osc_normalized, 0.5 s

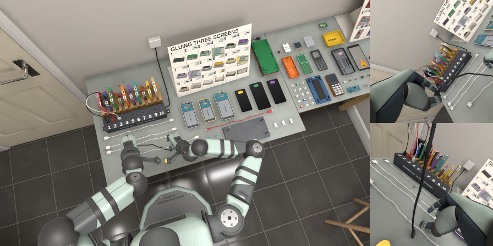R 449 -91 70, 0 31 -95, 100 4 1, 13, tips 12 22 104, 13 58 105, 6 37 63, -8 34 55. L 433 54 301, 0 14 -99, -100 0 0, 5, tips 11 -26 104, 13 -50 106, 6 -38 52, -9 -37 46. Base. Camera 226 -77 1253, 25 -10 -96, -28 -96 2

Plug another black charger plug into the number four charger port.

[-0.083, -0.113, -0.082, -0.278, -0.040, 0.089, 0.67, 0.000, 0.000, 0.000, 0.000, 0.000, 0.000, 0.000, 0.000, 0.000, 0.000, 0.000, 0.000, 0.000, 0.000, 0.000, 0.000, 0.000, 0.000, 1.00, 0.010, -0.008, 0.000, 0.000, 0.000, 0.000, 0.000, 0.000, 0.000, 0.000, 0.000, 0.000, 0.000, 0.000, 0.000]
